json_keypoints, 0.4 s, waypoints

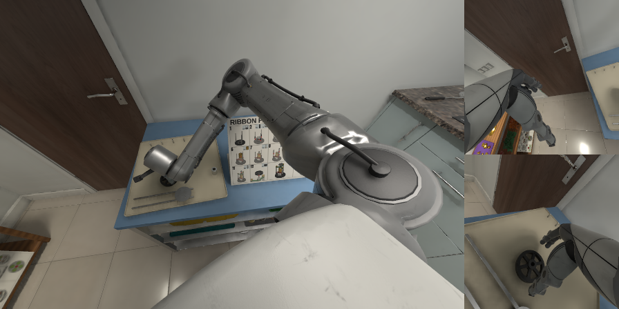R 591 -19 55, -1 -1 -100, 100 -4 0, 95, tips 10 -4 134, 26 107 135, 7 106 135, -11 43 71. L 583 315 464, 0 0 -100, -100 0 0, 104, tips 9 10 133, 25 -112 135, 7 -113 135, -11 -113 131. Base. Head -35 50. Camera 119 -42 640, 52 -37 -77, -57 -82 0
{"right": {"points": [592.0, -17.9, 175.1, 534.1, -16.5, 55.4, 648.6, -21.3, 54.8], "thumb": [9.6, -4.2, 134.1], "index": [25.9, 106.8, 135.4], "middle": [7.3, 106.4, 135.4], "ring": [-10.8, 43.2, 71.3]}, "left": {"points": [583.2, 315.5, 584.4, 521.0, 315.3, 464.6, 644.7, 315.4, 464.2], "thumb": [8.8, 9.9, 133.1], "index": [24.9, -112.5, 134.8], "middle": [6.5, -112.6, 135.3], "ring": [-11.3, -113.2, 131.3]}, "base": [0.0, 0.0, 0.000], "head": [-0.611, 0.879]}

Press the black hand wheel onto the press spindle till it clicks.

{"right": {"points": [591.1, -18.7, 161.7, 534.2, -16.9, 41.7, 648.4, -20.1, 41.8], "thumb": [9.9, -3.5, 134.1], "index": [25.8, 106.0, 135.4], "middle": [7.2, 105.8, 135.4], "ring": [-10.8, 43.4, 71.0]}, "left": {"points": [582.9, 315.5, 584.5, 520.7, 315.2, 464.7, 644.4, 315.3, 464.4]}, "head": [-0.609, 0.879]}
